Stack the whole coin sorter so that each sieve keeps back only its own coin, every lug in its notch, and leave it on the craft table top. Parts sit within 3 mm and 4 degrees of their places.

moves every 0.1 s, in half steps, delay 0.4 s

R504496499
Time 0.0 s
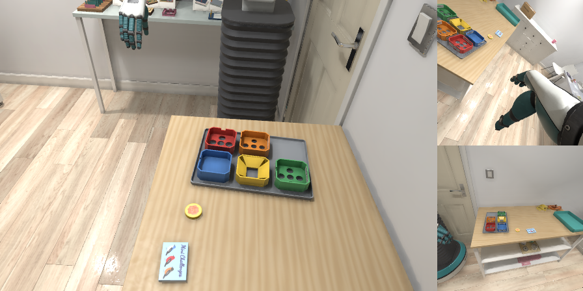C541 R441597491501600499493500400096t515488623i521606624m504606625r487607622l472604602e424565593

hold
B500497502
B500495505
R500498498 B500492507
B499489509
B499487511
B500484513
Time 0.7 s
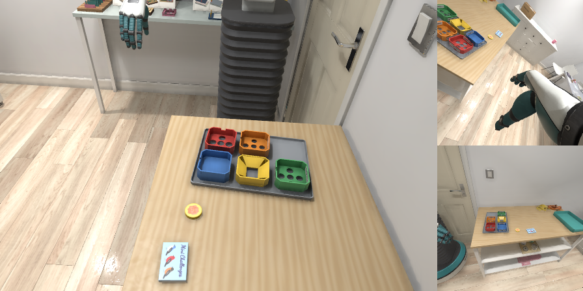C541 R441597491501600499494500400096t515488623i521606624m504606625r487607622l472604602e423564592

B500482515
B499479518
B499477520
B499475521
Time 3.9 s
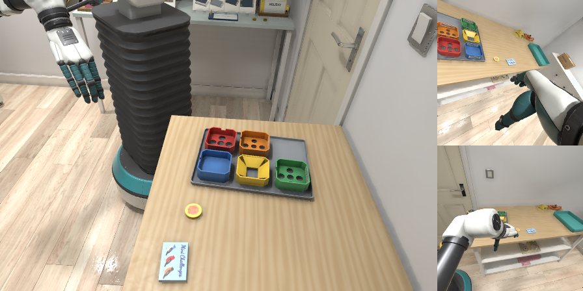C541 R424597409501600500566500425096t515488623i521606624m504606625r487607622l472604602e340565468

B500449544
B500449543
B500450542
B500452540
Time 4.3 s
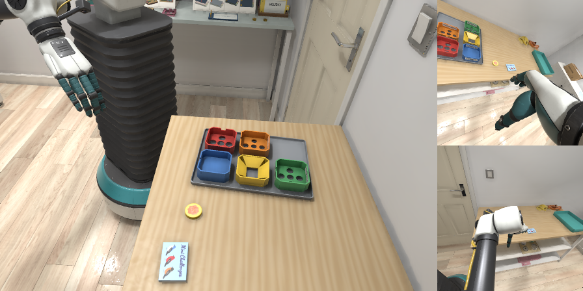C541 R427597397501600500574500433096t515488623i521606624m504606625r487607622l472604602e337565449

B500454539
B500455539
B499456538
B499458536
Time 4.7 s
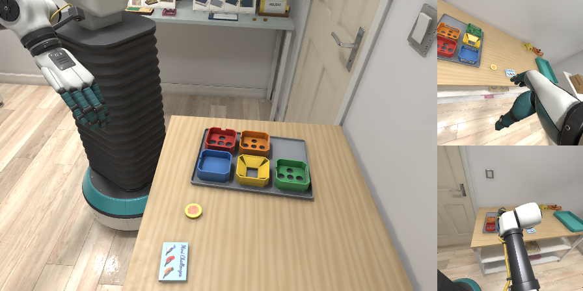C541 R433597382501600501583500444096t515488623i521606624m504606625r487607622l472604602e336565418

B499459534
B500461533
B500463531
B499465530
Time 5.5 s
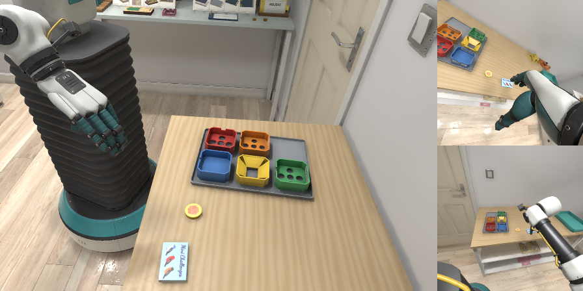C541 R445597363501600501593500463096t515488623i521606624m504606625r487607622l472604602e343565379

B499477520
B499479518
B500481515
B500484513
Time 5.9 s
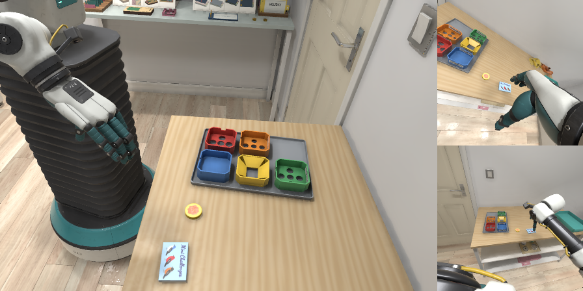C541 R449597358501600501595500469096t515488623i521606624m504606625r487607622l472604602e346565368

B500487512
B499489510
B499491507
B500494504
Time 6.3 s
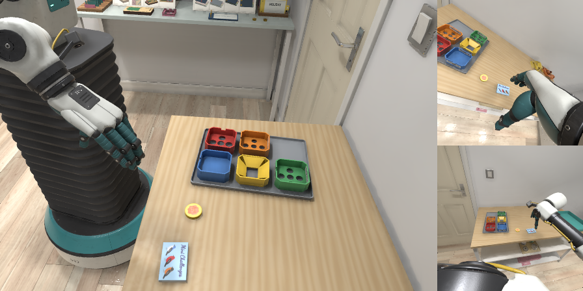C541 R453597354501600501596500473096t515488623i521606624m504606625r487607622l472604602e350565358

B500497502
B500499502
B499498504
B498495507
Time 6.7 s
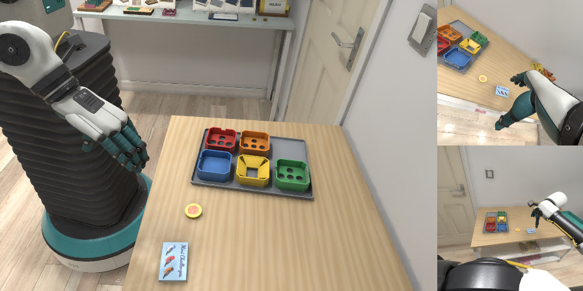C541 R455597352501600501597500476096t515488623i521606624m504606625r487607622l472604602e352565353

B496491511
B495487516
B494485520
B493482523
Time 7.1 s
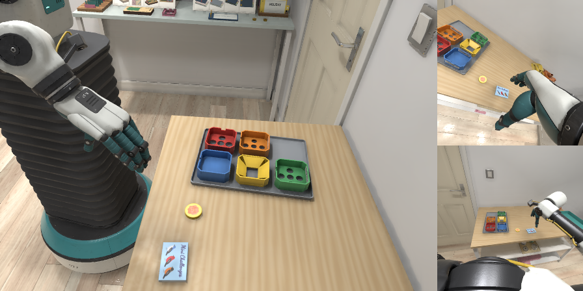C541 R456597352501600501597500477096t515488623i521606624m504606625r487607622l472604602e352565352

B492479527
B492476531
B491474534
B489471537
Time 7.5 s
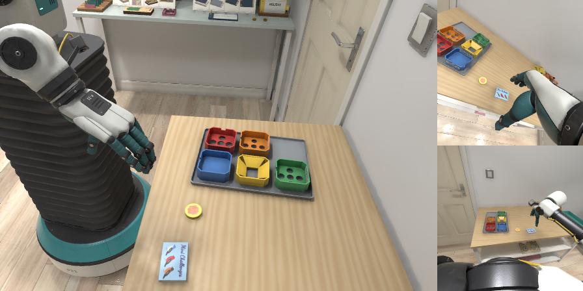C541 R459597351500600501598500482096t515488623i521606624m504606625r487607622l472604602e355565347

B488468541
B488466544
B488465545
B487463548
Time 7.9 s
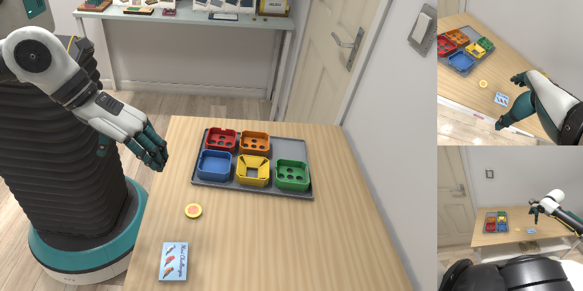C541 R465597351500600501600500492096t515488623i521606624m504606625r487607622l472604602e363565335

B486461550
B486459553
B486458554
B485456556
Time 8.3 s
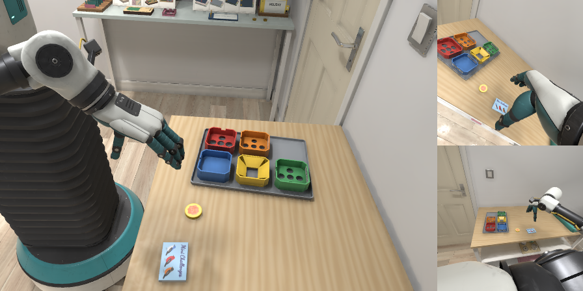C541 R472597351500600501600500506096t515488623i521606624m504606625r487607622l472604602e374565322

B484456557
B485456556
B485455557
B484454559
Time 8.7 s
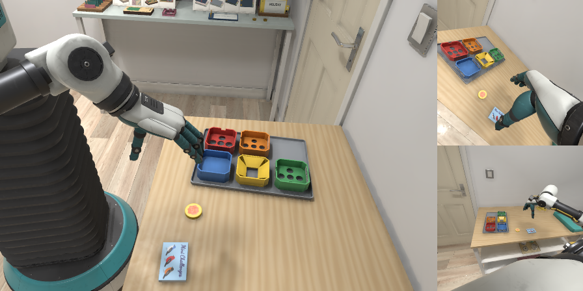C541 R480597353500600501598500520096t515488623i521606624m504606625r487607622l472604602e385565312

B484455558
B485456557
B485456556
B485457556
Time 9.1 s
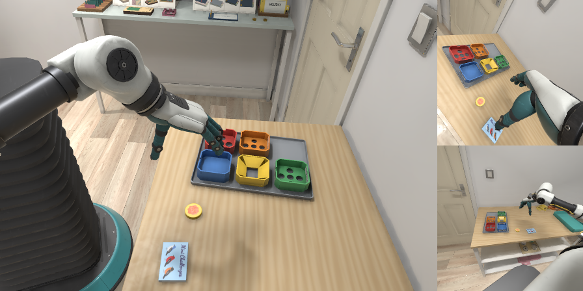C541 R491597357500600501592500538096t515488623i521606624m504606625r487607622l472604602e407565297

B485457555
B486459552
B486459552
B487462549
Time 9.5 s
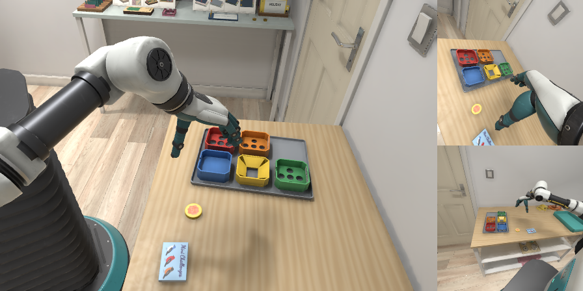C541 R498597362500600501586500551096t515488623i521606624m504606625r487607622l472604602e421565291

B487463547
B488466544
B489468542
B489470539
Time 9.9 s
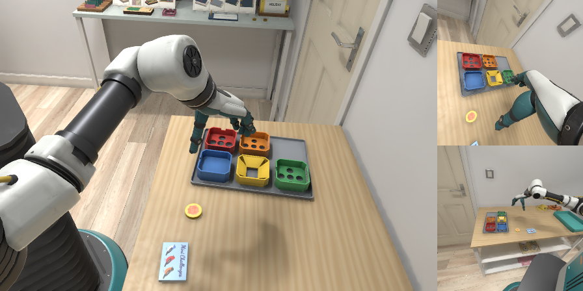C541 R505597367500600501577500564096t515488623i521606624m504606625r487607622l472604602e441565285

B490473535
B491475532
B492478529
B493481525
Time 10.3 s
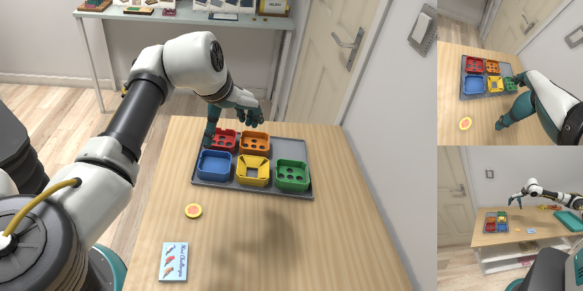C541 R510597373500600501568500573096t515488623i521606624m504606625r487607622l472604602e457565283

B494484521
B495486518
B496489514
B497493510
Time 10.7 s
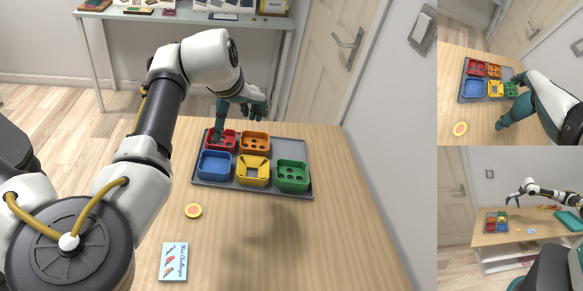C541 R513597377500600501561500579096t515488623i521606624m504606625r487607622l472604602e470565283

B498496505
hold
hold
hold
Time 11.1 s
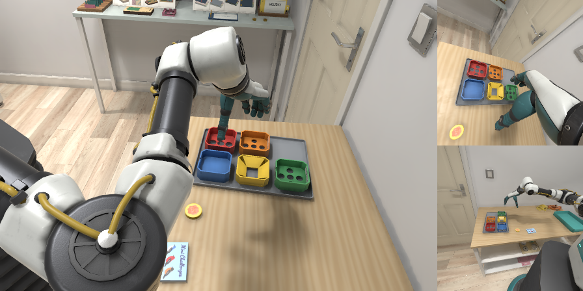C541 R515597380500600501557500582096t515488623i521606624m504606625r487607622l472604602e477565284

hold
hold
R498500501
R497514503e503488495
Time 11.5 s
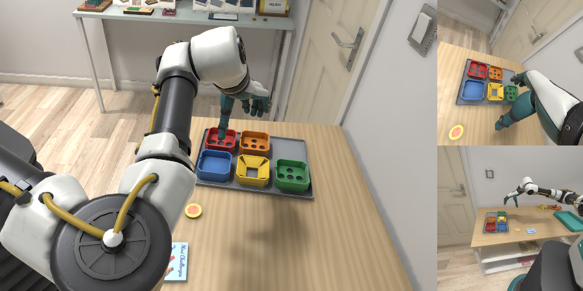C541 R515597380500600501556500583096t515488623i521606624m504606625r487607622l472604602e478565284

R497534505e505498493
R498556507497500503500e503546503
R501566507e500578513
R501564507497500503500e500586516
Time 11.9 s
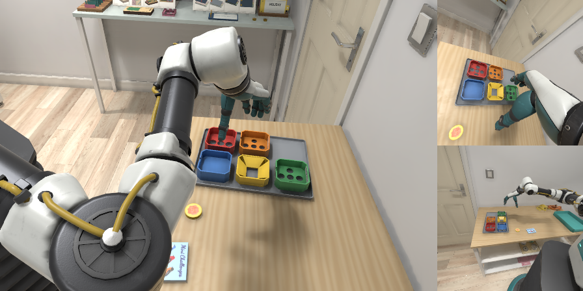C541 R515598380499600501556500583096t515488623i521606624m504606625r487607622l472604602e478565283

R500548506496500501500e507528502
R498522504e512478495
Re508468493
hold
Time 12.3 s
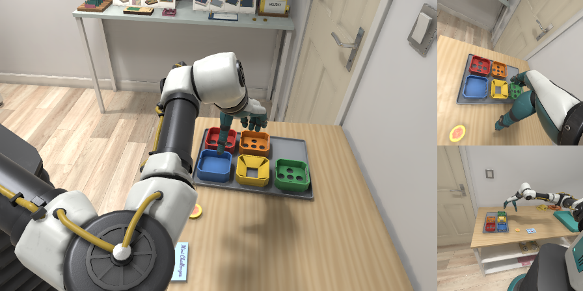C541 R515610381498600499556502583096t515488623i521606624m504606625r487607622l472604602e478572284

hold
hold
hold
E493500
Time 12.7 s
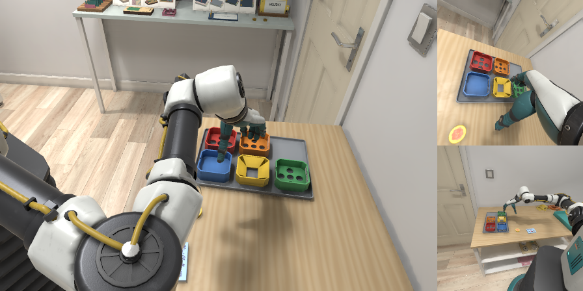C541 R515614381498600498556503583096t515488623i521606624m504606625r487607622l472604602e480573284

E471501
E439502
E409503
E392503
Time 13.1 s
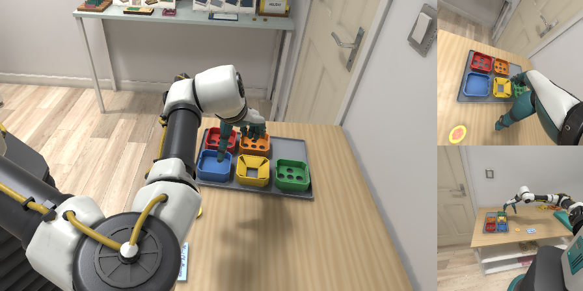C541 R515614381498600498556503583096t515488623i521606624m504606625r487607622l472604602e479573284

E396503
E418503
hold
hold
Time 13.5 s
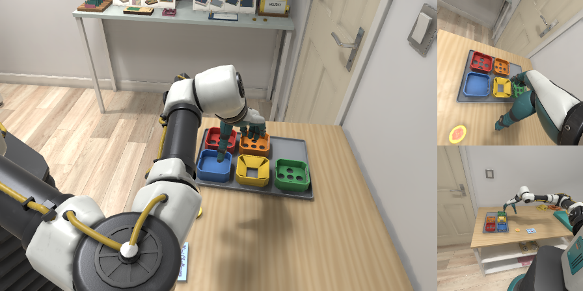C541 R515614381498600498556503583096t515488623i521606624m504606625r487607622l472604602e479573284

hold
hold
hold
hold
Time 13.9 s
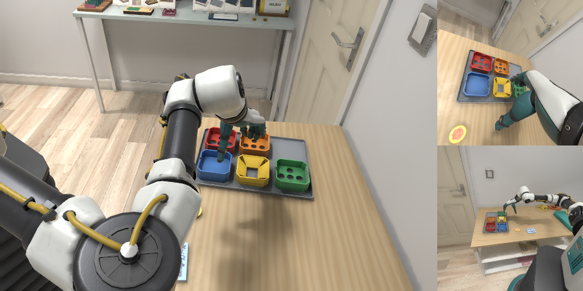C541 R515614381498600498556503583096t515488623i521606624m504606625r487607622l472604602e479573284

hold
Ri500501500
Rt500495498i500507497m500503498r500501499
Rt498487494i500513493m500511494r500507496l500503498
Rt499481489i500519488m500519488r500514492l499509493
Rt501481486i500518487m500519487r500515490l498517486
Rt500489489i500512489m500512490r500515488l498517484
Rt500495494i500506493m500506494
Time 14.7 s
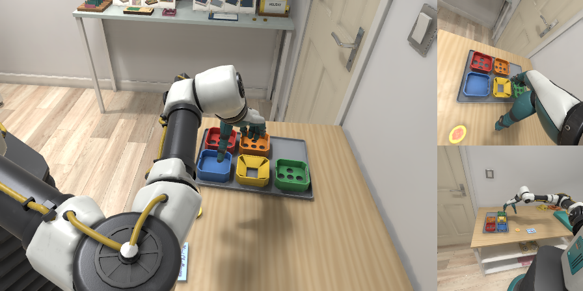C541 R515614381498600498556503583096t515487623i521607624m504607625r487607621l472604602e479573284

Rt500499498r500507494
Rl499504496
hold
R498500501
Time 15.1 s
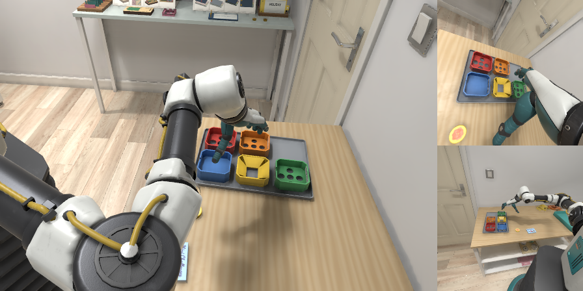C541 R515614381498600498556503583096t515465608i521627610m504628611r487624610l471619591e479573284

R497502503500496500500e497520503
R499508504500494500500e494538507
R498512506501490498500e495554513
R496516509501488498500
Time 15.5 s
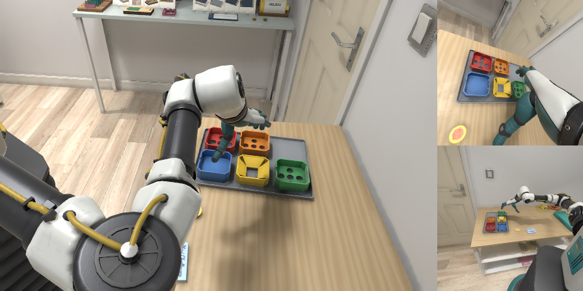C541 R515614381498600498556503583096t515464607i521629607m504630608r487631604l469625584e479573284

R492520514501484498500
R489524520500480500500
R483526527500478500500
R479526532501476498500
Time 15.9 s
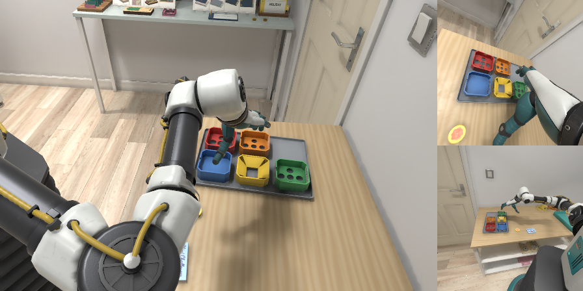C541 R515616381498600498553503585096t515464606i521629607m504630608r487631604l469625583e479580285

R474524537502476499500
R471522540502474499500
R469518540502474501500
R467514539502476501500
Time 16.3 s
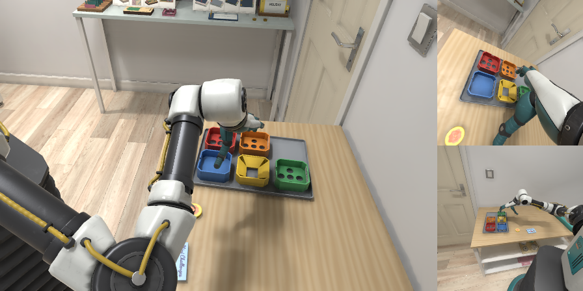C541 R513621385498600498542502591096t515464606i521629607m504630608r487631604l469625583e475596292

R471510534502480499500
R476506529502484499500
R483502518500488500500
R489498510500494500500
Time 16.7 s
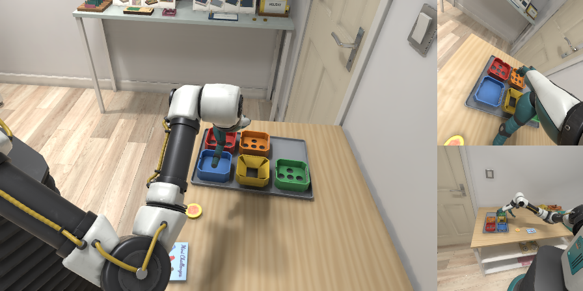C541 R508626392499600499526501597096t515464606i521629607m504630608r487631604l469625583e471610304

hold
hold
hold
hold
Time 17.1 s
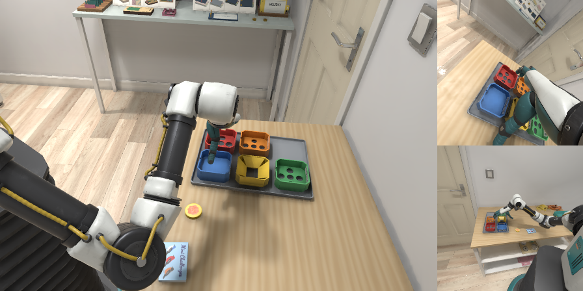C541 R504628398499600500514500599096t515464606i521629607m504630608r487631604l469625583e467617313

hold
R496494501
hold
R496494501
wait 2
